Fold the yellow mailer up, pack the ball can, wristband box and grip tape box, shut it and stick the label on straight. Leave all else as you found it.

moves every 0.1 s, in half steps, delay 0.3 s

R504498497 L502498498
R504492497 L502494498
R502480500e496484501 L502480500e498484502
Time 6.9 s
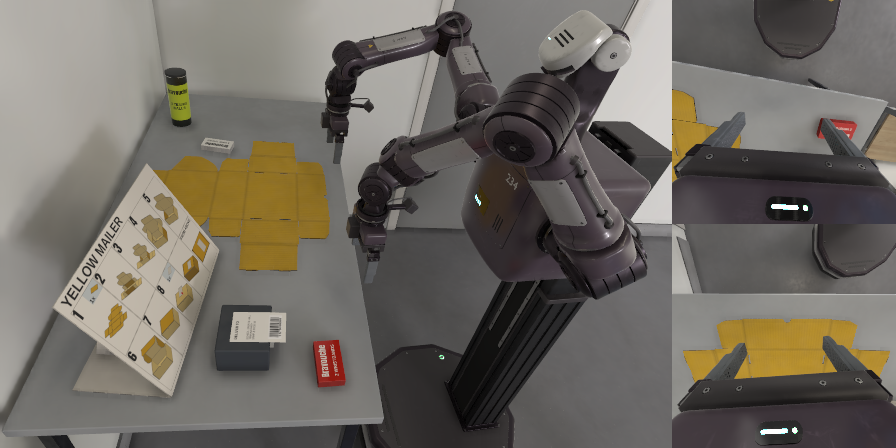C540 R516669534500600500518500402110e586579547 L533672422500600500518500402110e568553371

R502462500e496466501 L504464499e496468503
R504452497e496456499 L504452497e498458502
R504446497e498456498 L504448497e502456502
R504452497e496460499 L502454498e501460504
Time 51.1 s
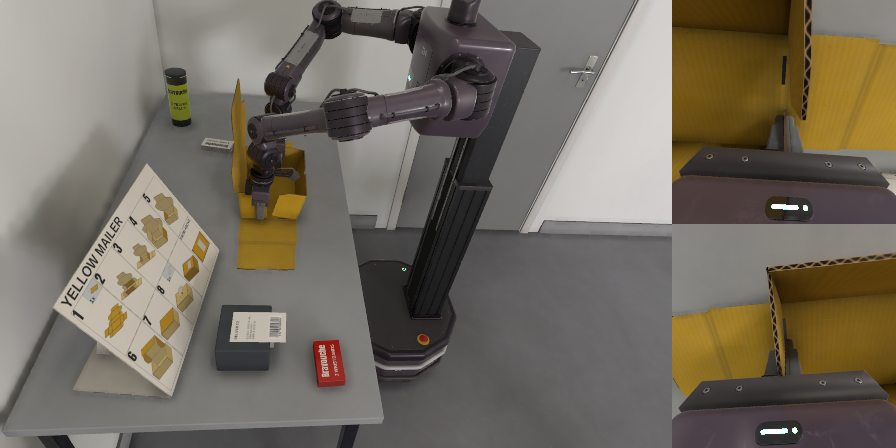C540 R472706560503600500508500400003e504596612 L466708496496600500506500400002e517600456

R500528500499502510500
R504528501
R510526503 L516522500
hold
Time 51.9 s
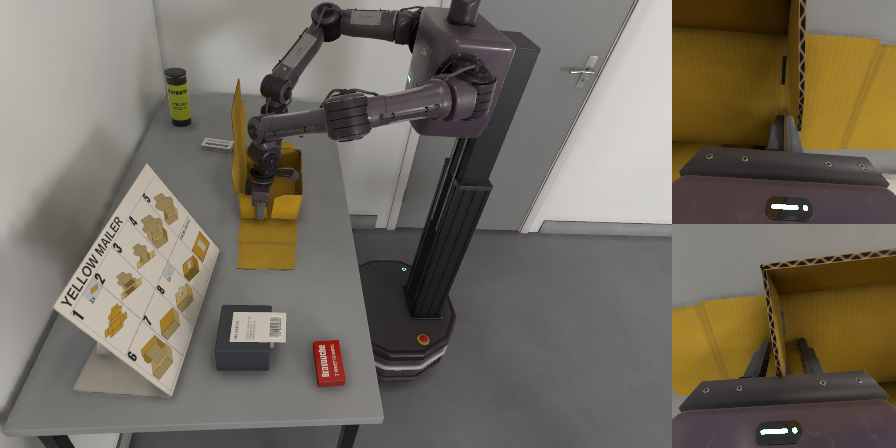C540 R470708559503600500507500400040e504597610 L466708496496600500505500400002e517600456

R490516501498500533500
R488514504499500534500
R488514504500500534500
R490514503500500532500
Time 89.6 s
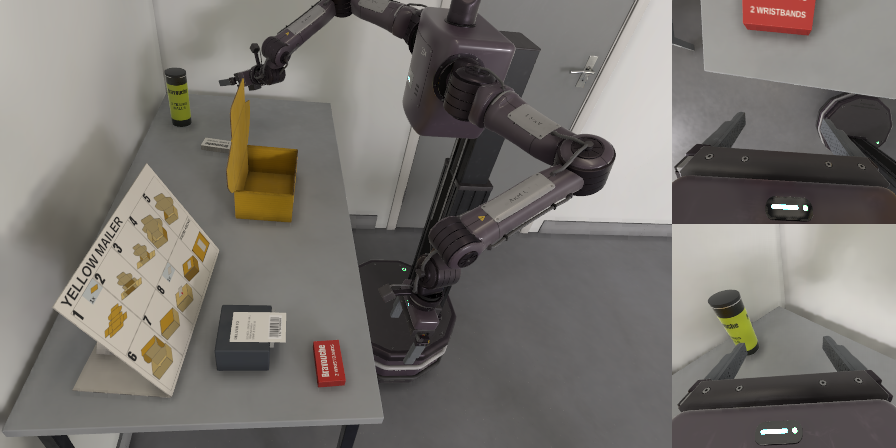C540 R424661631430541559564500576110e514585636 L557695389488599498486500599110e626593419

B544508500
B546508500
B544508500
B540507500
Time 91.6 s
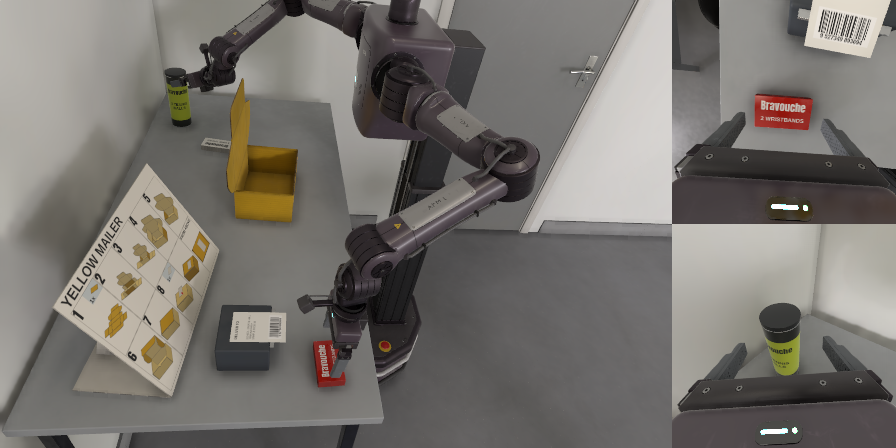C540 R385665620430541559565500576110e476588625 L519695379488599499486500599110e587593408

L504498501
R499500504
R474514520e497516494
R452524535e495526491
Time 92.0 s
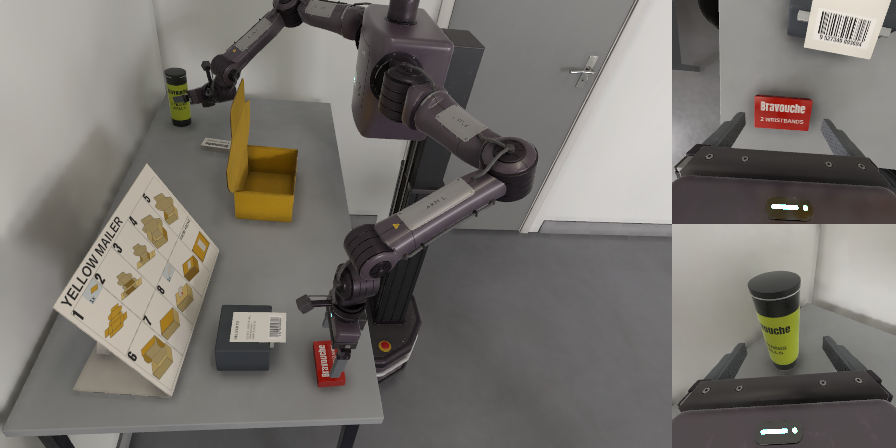C540 R386676621430541559565500576110e474593623 L518695379488599498486500599110e587593408

R451526539e496532488
R457524538
R461524538
R462520535
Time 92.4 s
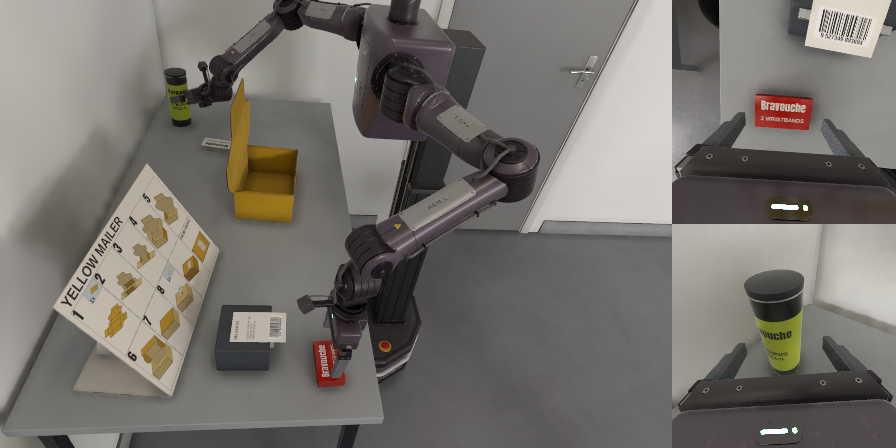C540 R380678624431541559565500576110e474596622 L518695379488599499486500599110e587593408

R479514521
hold
hold
R503498504498500502460
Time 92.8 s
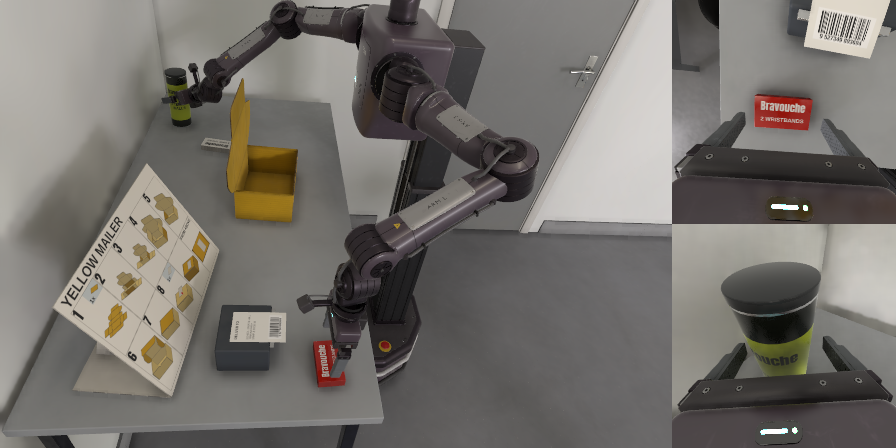C540 R370684632430541559565500576110e472602618 L518695379488599498486500599110e587594408

R503498504498500500460
R502500502500500500460
hold
R502500502
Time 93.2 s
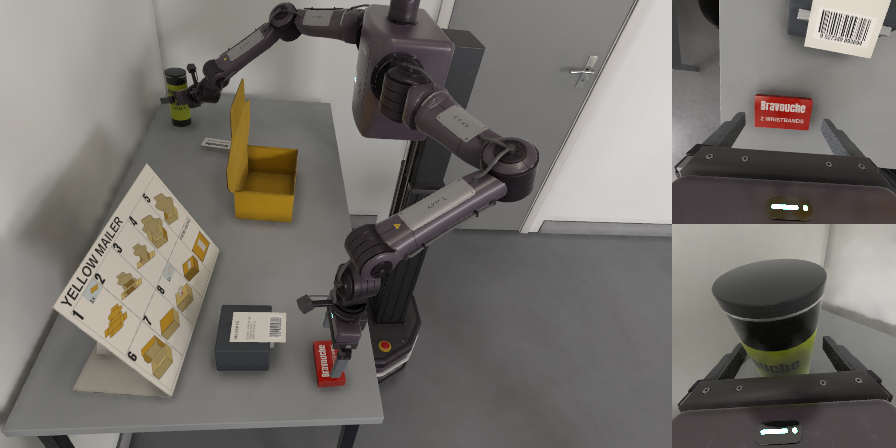C540 R369684633430541559565501576110e472603617 L518695379488599499486500599110e587594408

R503498504500500500465
hold
hold
hold
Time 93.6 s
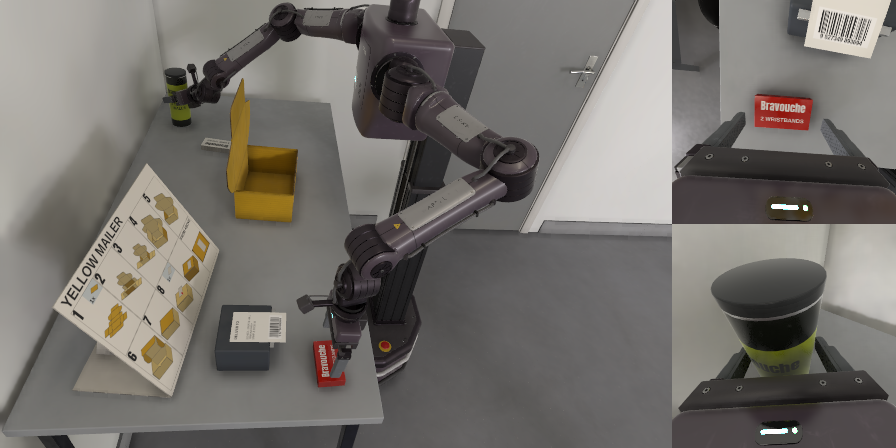C540 R369685633430541559565500576081e472603617 L518695379488599498486500599110e587594408

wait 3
R500500502
hold
hold
R506472501496498497500e512484527
R516446498489498491500e523464549
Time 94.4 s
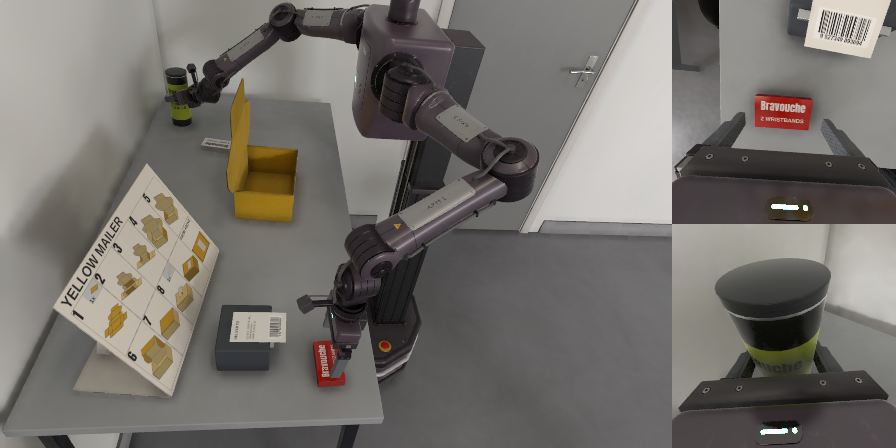C540 R369685633430541559565500576071e472603617 L518695379488599498486500599110e587594408

R545452488473494475500
R577478474456490459500
R602484466448490456500
R620488462446494455500
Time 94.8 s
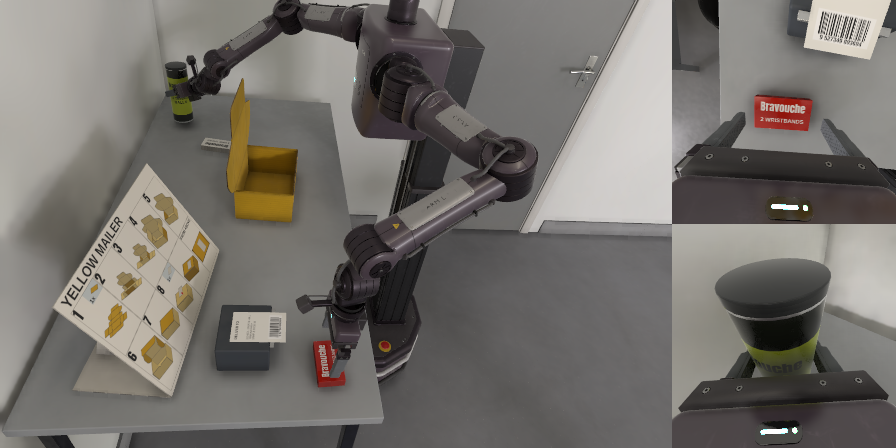C540 R372678632432549555564501577071e475599623 L518695379488599498486500599110e587593408

R629494467448498456500
R632500472448502458500
R635508472446504459500e564494542
R635508468444504461500
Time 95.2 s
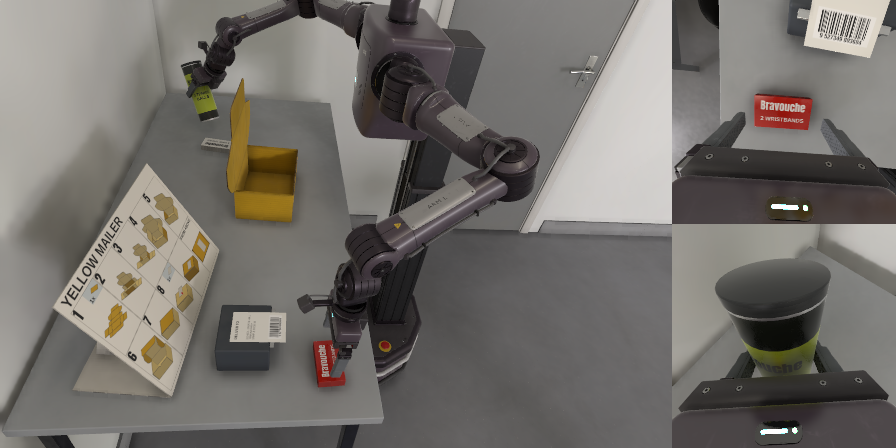C540 R395676625452584525560511579071e488590640 L519695379488599498486500599110e587593408

R631502454443502463500
R625490439441500463500
R615474424445496467500
R606460415449494468500
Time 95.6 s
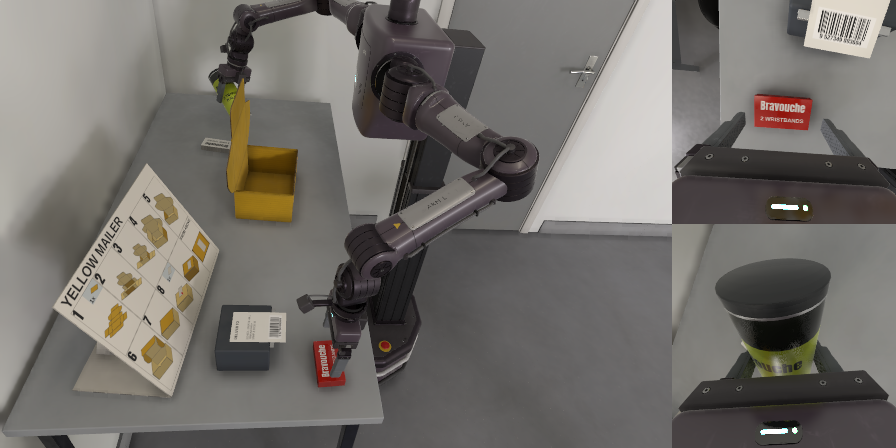C540 R424677618480597489567522571071e503590651 L518695379488599498486500599110e587593408

R597452408454494470500
R591448407458492469500
R586446406466492468500
R584448404473492465500
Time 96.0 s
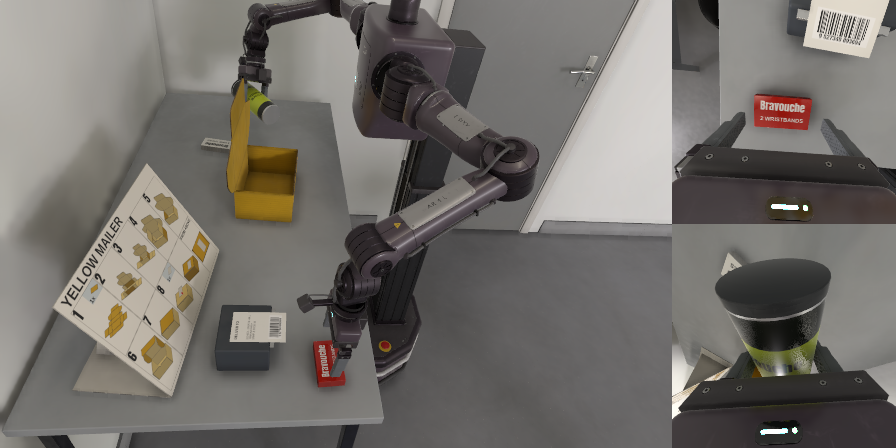C540 R448672602504587451572531562071e514591656 L518695379488599498486500599110e587593408

R582458400483494464500
R577472397495496464500e466494490
R566490392510502468500
R550510390525508475500
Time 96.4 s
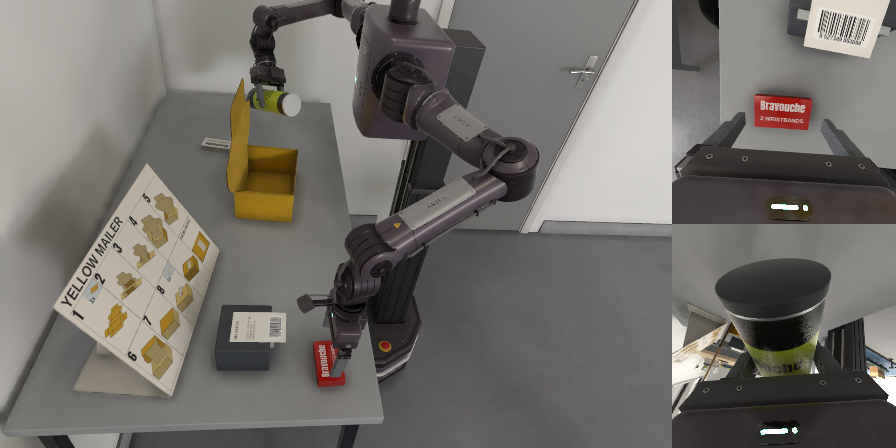C540 R467661581526570434577527559071e517592656 L518695379488599498486500599110e587593408

R528530389534520485500
R504544393540534497500
R483546399540546509500
R465542406535554520500e412506429
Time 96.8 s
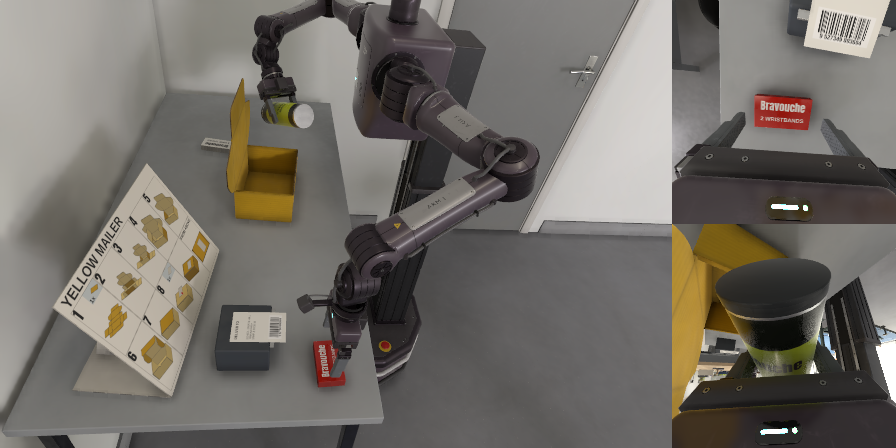C540 R479661557539571441582502557071e506592652 L518695379488599498486500599110e587594408

R454534415526560527500
R453522432518560528500
R473508461509538519500
R490500489
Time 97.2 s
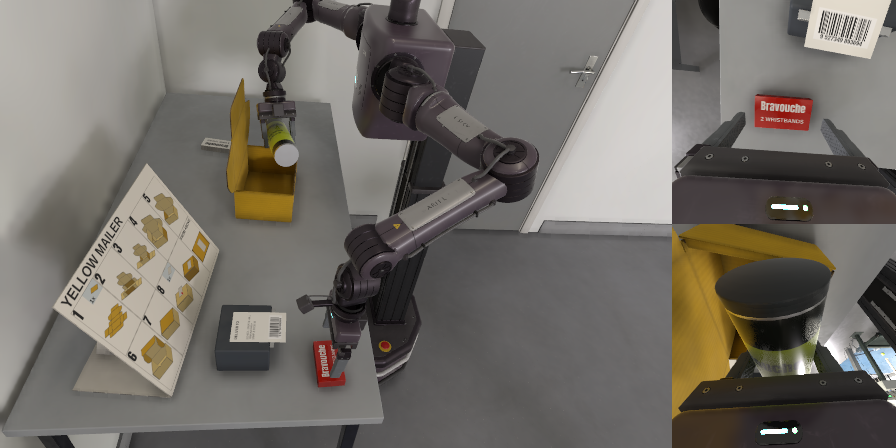C540 R474672535512588455597498523071e487594639 L518695379488599498486500599110e587594408

R500498502498502502500
hold
R501500504
R496514513499498506500
